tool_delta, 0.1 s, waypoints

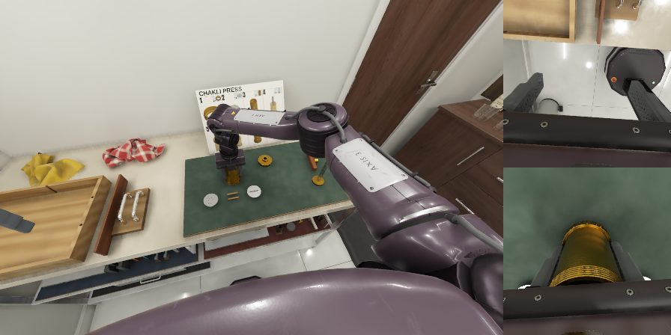R -82 583 437, 0 100 0, 98 0 21, 58. L -519 341 109, 0 100 0, 98 0 21, 110. Base. Head -12 51. Camera 633, 0 78 63, 100 0 0

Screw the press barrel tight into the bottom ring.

R499500505500499500490 L502500500500500500500 B500501500 E501500
